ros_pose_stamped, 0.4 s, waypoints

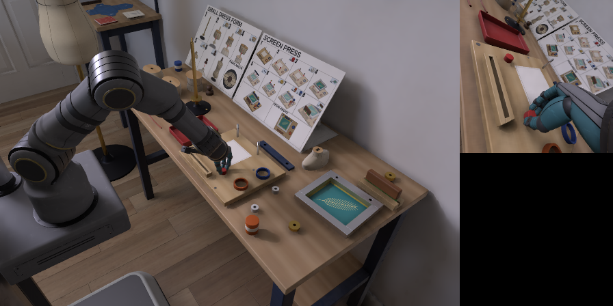R 503 -19 36, 0 0 -100, 87 50 0, 13, tips 13 25 105, 17 50 105, 4 51 106. Base. Camera 82 -691 762, 43 64 -64, 83 -56 0
pose: {position: {x: 0.5030, y: -0.0189, z: 0.0359}, orientation: {x: 0.500, y: 0.866, z: -0.001, w: 0.001}}
gripper: {position: 0.0129}
thumb: {thumb_x: 0.0130, thumb_y: 0.0252, thumb_z: 0.1050}
index: {index_x: 0.0174, index_y: 0.0503, index_z: 0.1050}
middle: {middle_x: 0.0038, middle_y: 0.0509, middle_z: 0.1058}
base: {forward: 0.0000, left: 0.0000, turn_left: 0.000}

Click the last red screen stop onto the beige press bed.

pose: {position: {x: 0.5024, y: -0.0233, z: 0.0499}, orientation: {x: 0.500, y: 0.866, z: -0.001, w: 0.001}}
gripper: {position: 0.0186}
thumb: {thumb_x: 0.0127, thumb_y: 0.0222, thumb_z: 0.1051}
index: {index_x: 0.0176, index_y: 0.0541, index_z: 0.1054}
middle: {middle_x: 0.0037, middle_y: 0.0545, middle_z: 0.1061}
base: {forward: -0.0007, left: 0.0001, turn_left: 0.000}
